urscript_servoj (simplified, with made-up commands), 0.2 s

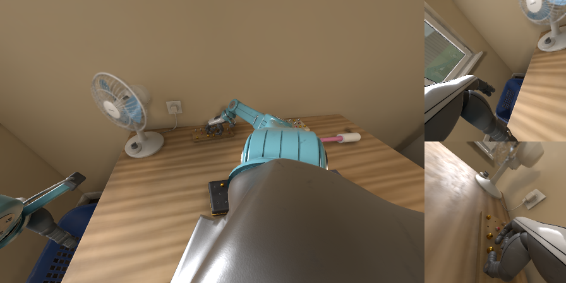R joints -3 63 25 52 99 -58 -64, 368 -698 23, 6 1 -100, 99 10 6, 11, tips 17 29 106, 17 65 108, 6 43 74. L joints 79 2 -66 107 34 -115 78, 471 -43 225, 0 0 -100, -100 0 0, 96, tips 15 12 123, 21 -106 124, 4 -106 125. Torso joints 251. Base. Head -68 42. Camera 123 -77 562, 28 -69 -67, -93 -38 0
right: servoj([-0.0561, 1.0924, 0.4288, 0.9065, 1.7357, -1.0158, -1.1144])
right: rq_move(227)
right: set_thumb([0.017, 0.029, 0.106])
right: set_index([0.017, 0.065, 0.108])
right: set_middle([0.006, 0.043, 0.074])
left: servoj([1.3803, 0.0371, -1.1563, 1.8687, 0.5850, -2.0120, 1.3632])
left: rq_move(0)
left: set_thumb([0.015, 0.012, 0.123])
left: set_index([0.021, -0.106, 0.124])
left: set_middle([0.004, -0.106, 0.125])
set_torso([0.251])
set_base([0.000, 0.000, 0.0000])
set_head([-1.1825, 0.7298])

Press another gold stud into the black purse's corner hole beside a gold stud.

right: servoj([-0.0204, 1.0761, 0.4028, 0.8766, 1.7293, -1.0094, -1.1410])
set_base([0.000, 0.000, -0.0003])
set_head([-1.1802, 0.7309])
